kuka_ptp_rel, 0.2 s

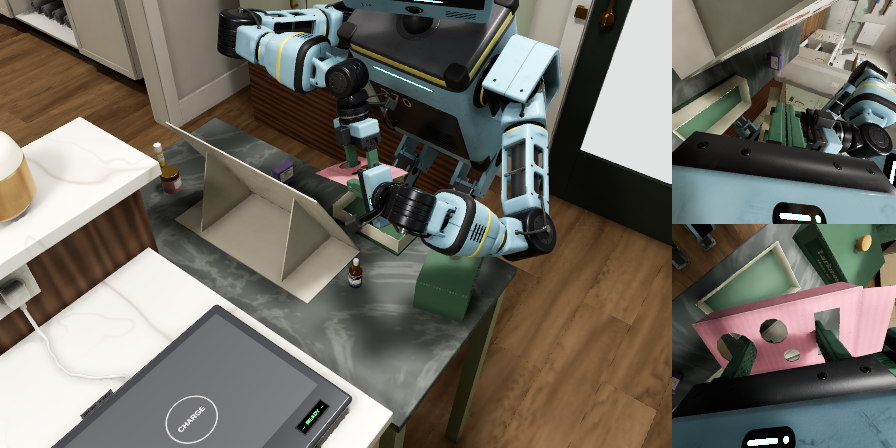R joints 136 14 -89 112 -86 68 118, 410 78 180, 14 36 -92, 29 88 39, 75. L joints 86 34 -33 94 119 -91 37, 490 113 215, -30 -86 -41, -14 -39 91, 0. Torso joints 356. Base. Camera 1226 692 1022, -54 -46 -70, -65 76 0

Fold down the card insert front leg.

R: PTP_REL {A1 0.00, A2 -0.11, A3 0.00, A4 -0.07, A5 0.08, A6 0.06, A7 -0.06}
R: GRIP(65.5)
L: PTP_REL {A1 0.08, A2 0.19, A3 -0.18, A4 0.05, A5 0.16, A6 0.06, A7 1.16}
